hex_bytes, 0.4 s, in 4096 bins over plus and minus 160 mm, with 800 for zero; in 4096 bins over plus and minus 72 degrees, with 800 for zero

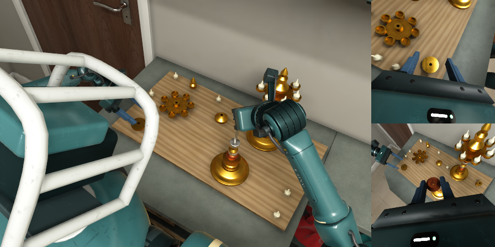R 147 614 528, -16 71 69, 97 1 23, 34. L -163 849 731, 68 70 -21, -29 0 -96, 66. Base. Camera 927, 0 78 63, 100 0 0

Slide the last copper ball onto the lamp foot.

8807F98EC800800800CBE80080080080080080065E800800800
